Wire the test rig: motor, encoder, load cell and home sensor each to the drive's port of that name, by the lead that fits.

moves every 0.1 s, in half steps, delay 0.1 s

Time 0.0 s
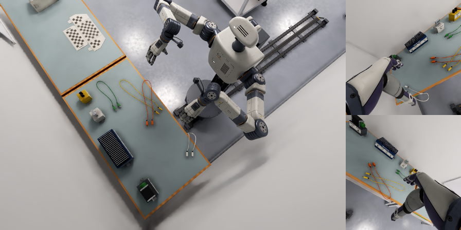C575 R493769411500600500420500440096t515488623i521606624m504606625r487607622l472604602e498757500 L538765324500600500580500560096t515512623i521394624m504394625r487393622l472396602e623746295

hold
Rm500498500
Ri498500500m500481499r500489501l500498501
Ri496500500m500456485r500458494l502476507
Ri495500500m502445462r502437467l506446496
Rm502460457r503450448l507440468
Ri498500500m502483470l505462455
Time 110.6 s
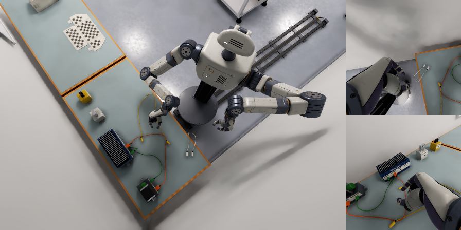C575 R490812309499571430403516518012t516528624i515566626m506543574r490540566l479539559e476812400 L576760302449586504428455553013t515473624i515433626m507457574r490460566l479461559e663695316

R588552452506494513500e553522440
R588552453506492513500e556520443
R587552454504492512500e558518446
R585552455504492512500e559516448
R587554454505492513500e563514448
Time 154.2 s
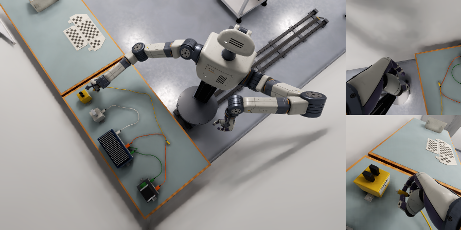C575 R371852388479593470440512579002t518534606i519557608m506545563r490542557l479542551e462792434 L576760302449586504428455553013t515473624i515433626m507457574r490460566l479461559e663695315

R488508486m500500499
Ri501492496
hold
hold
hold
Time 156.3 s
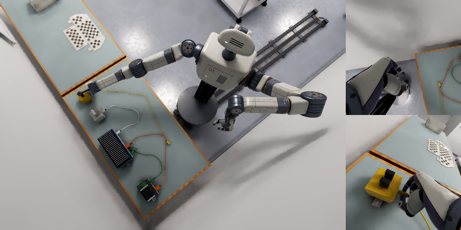C575 R364854383488597478444512582001t517534606i518556608m506545562r490543556l478542551e460784400 L577760302449586504428455553013t515473624i515433626m507457574r490460566l479461559e663695315

R498502496t502508496i502492495
hold
Rt502508497
hold
R499500494500502500500t503513494i502487492m500500501r500499501l501500501
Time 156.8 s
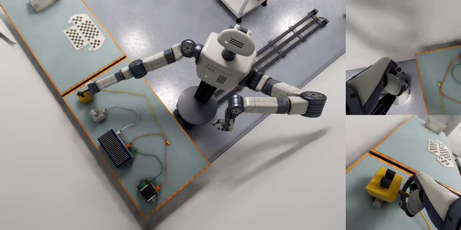C575 R364854383488597478444512582001t517535606i519557608m506545563r490543556l478542551e460783398 L577760302449586504428455553013t515473624i515433626m507457574r490460566l479461559e663695315

R501498493t504520488i504480486m500500502
R501498493500502500500t504524485i505478483m500500501
Rt504525484i505477482r500501499
Ri506477482m500500499l500500499
Ri506476481
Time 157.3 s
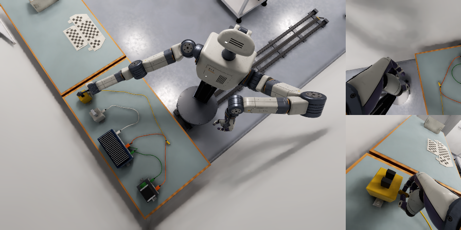C575 R364854383488597479445511583000t517535606i519557609m506545564r490543557l478542552e460782397 L576760302449586504428455553013t515473624i515433626m507457574r490460566l479461559e663695315

hold
hold
R499500494e500506504
Re499506507
hold
hold
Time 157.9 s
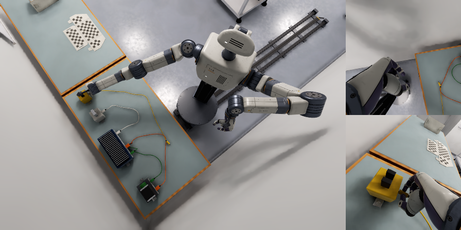C575 R364853382488597479445511583000t517535607i518557609m506545563r490543556l478542551e460783398 L577760302449586504428455553013t515473624i515433626m507457574r490460566l479461559e663695316

hold
R500498491500498500500e501494493
Re502494490
hold
hold
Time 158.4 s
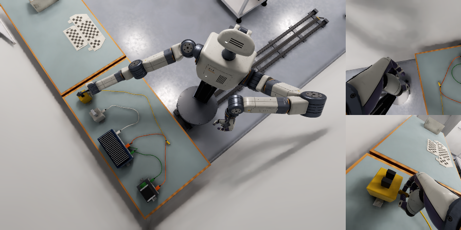C575 R364853382488597479445511583000t517536607i518557609m506545563r490543556l478542551e460782397 L576760302449586503428455553013t515473624i515433626m507457574r490460566l479461559e663695315

hold
R500502496497496499500t505522485i506477482e499522530
R504504503t504518489i505480486e500538563
R515502512498496501500t503515491i504483488e501550591
R528502520t502513493i503485490
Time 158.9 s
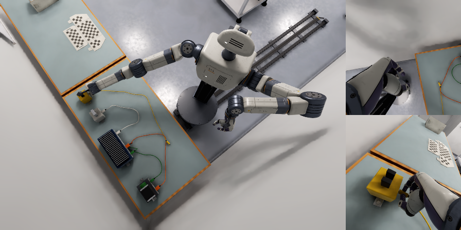C575 R364854382488597478444512582000t518536607i518557609m506545563r490543556l478542551e460786403 L576760302449586504428455553013t515473624i515433626m507457574r490460566l479461559e663696316

R522498516t502511494i503487491
Rt501510494i502488492
Rt501508496i502490494
Rt501505498i500493496m500501499
R500502500t501504498i497494496
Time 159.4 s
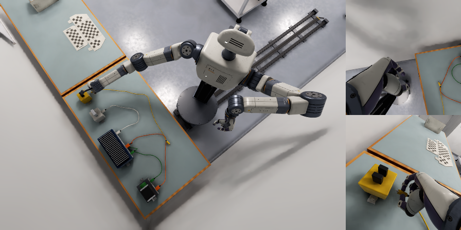C575 R368853385488597477443512581001t518535607i523556609m506545563r490543556l478542551e461792415 L577760302449586504428455553013t515473624i515433626m507457574r490460566l479461559e663695316

Rm500500501
Ri500495497r500499501l500500501
Rm500499502
hold
R500500500l501500501
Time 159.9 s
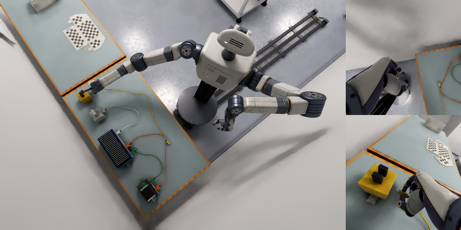C575 R368854385488597477443512581001t518534607i519556608m506545564r490542557l478542552e461792416 L576760302449586504428455553013t515473624i515433626m507457574r490460566l479461559e663695316

hold
Rm500500501r500500501
hold
R500498500
hold
L500502500
L500506500
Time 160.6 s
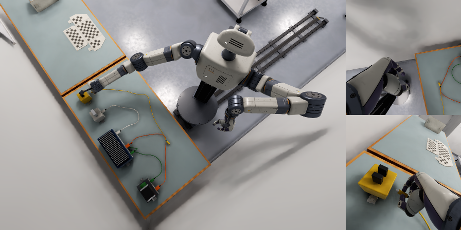C575 R368853385488597477443512581001t518534607i519556608m506544565r490542558l479541553e461792416 L576760302449586504428455553013t515473624i515433626m507457574r490460566l479461559e663695316

Re497508508 L500512500e500512500
R500498500e496514511 L500518500e501520502
Re497520513 L500522500e501526502
Re497520513 L500526500e500528500
Re496524513 L500532500e500534500
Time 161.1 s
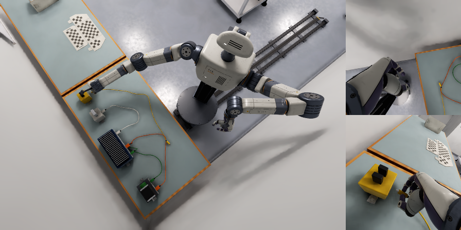C575 R368853385488597477443512581001t518534607i519556608m506544565r490542558l479541553e460794417 L576764302449586504428455553013t515473624i515433626m507457574r490460566l479461559e663699316

Re496526513 L500538500e500538500
Re495528512 L500540500e500540500
Re495528512 L500542500e500542500
Re496530509 L500544500e500544500
Re496530509 L500544500e500544500
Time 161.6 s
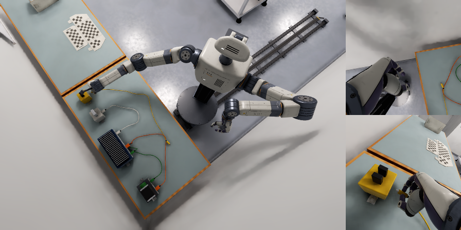C575 R368853385488597477443512581001t518534607i519556608m506544565r490542558l479541553e459801421 L576774302449586504428455553013t515473624i515433626m507457574r490460566l479461559e663709315

Re495530507 L500544500e500544500
Re495530507 L500542500e500544500
Re496528504 L500540500e500542500
Re497526504 L500536500e500538500
R500500500e496522502 L500532500e500532500
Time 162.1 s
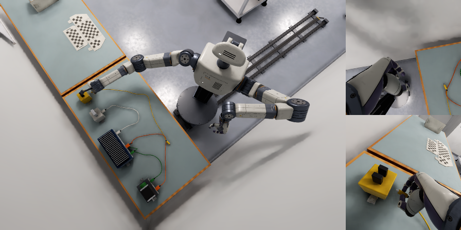C575 R368853385488597477443512581001t518534607i519556608m506544565r490542558l479541553e457809422 L576785302449586504428455553013t515473624i515433626m507457574r490460566l479461559e663720315

Re496518502 L500528500e500528500
R500502500e498516501 L500524500e500522500
Re498512501 L500518500e500518500
L500512500e500512500
hold
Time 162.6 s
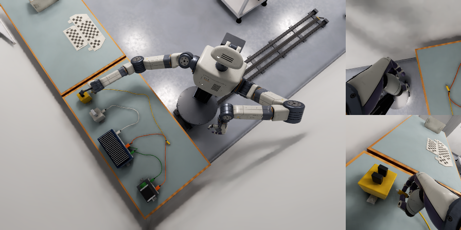C575 R368853385488597477443512581001t518534607i519556608m506544565r490542558l479541553e457813423 L576792302449586504428455553013t515473624i515433626m507457574r490460566l479461559e663727316

hold
hold
R491504500504492494500
R483504497507484487500
R483500493506488490500
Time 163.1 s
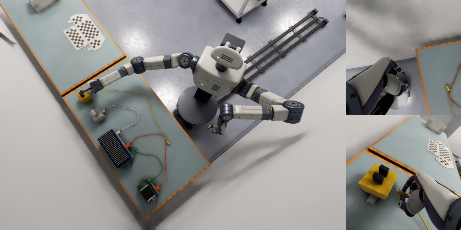C575 R367854386492597479440513579001t518534607i519556608m506544565r490542558l479541553e456813421 L576793302449586504428455553013t515473624i515433626m507457574r490460566l479461559e663728316

R488500490t501505498
R491500491
R490500494
R492500493
R494502492
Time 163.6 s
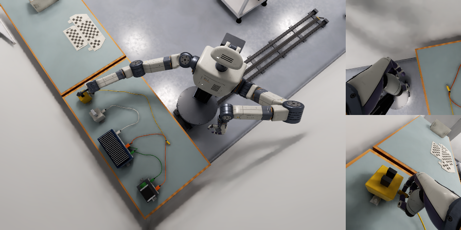C575 R364854384496598480438513578001t518534607i519556608m506544565r490542558l479541553e456810413 L576793302449586504428455553013t515473624i515433626m507457574r490460566l479461559e663728316

R496502493
Rt502506497i501494496m500500499r499500499l500500499
Rt502507497i501493496m500500498
Rt502508496r500501498
Rt501509496i501492495l500500499
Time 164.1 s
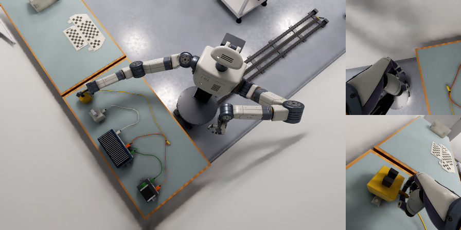C575 R363854383495598480438513578001t518534607i519556608m506544564r490542557l478541552e456809411 L576793302449586504428455553013t515473624i515433626m507457574r490460566l479461559e663728316

Ri501491495m500501499
R498502496500502500500t502515492i503486491m500500501r500500501
R499500494t504523486i505480485l501500501
R498500492500502500500t504526483i506477482
R497502490500502500500m500500499r500500499l501500500
